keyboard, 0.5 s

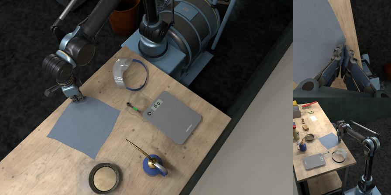R -314 933 432, 0 100 0, -38 0 93, 2. Camera 1858, 0 91 42, 100 0 0

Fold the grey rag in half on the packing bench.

> d12 r23 s24 q9 x2
